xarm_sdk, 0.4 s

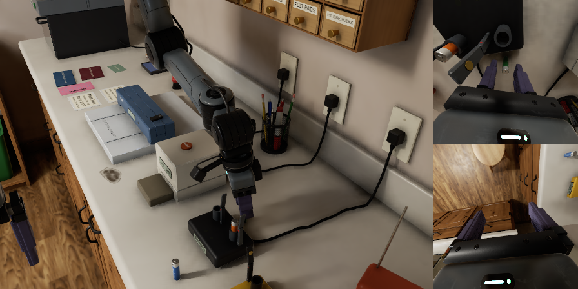R 619 -166 274, 0 0 -100, 0 100 0, 94. L 479 303 46, 5 14 -99, -93 36 0, 38. Base. Camera 1017 -76 646, -72 41 -55, 50 87 0
right.set_servo_cartesian([619.5, -166.2, 273.6, -180.0, 0.0, 180.0])
right.set_gripper_position(850)
left.set_servo_cartesian([479.5, 302.7, 45.8, 179.8, 8.7, -111.2])
left.set_gripper_position(343)
base.move(0.0, 0.0, 0.0)

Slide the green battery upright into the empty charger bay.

right.set_servo_cartesian([619.6, -166.2, 273.7, -180.0, 0.0, 180.0])
left.set_servo_cartesian([479.5, 302.8, 46.2, 179.9, 8.7, -111.2])
left.set_gripper_position(0)
